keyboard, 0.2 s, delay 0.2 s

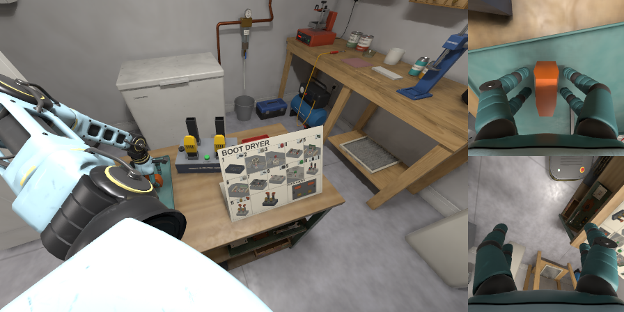R 415 291 -9, 0 100 0, -74 0 67, 112, tips 19 -66 131, 19 66 131, -19 66 131, -19 -66 131. L -351 625 424, 0 100 0, 14 0 -99, 48, tips 19 32 131, 19 -32 131, -19 -32 131, -19 32 131. Base. Head 42 48. Camera 674, 0 74 67, 100 0 0

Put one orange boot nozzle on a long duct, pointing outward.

L> a1 x1 thumb 0 -2 0 index 0 2 0 middle 0 2 0 ring 0 -2 0
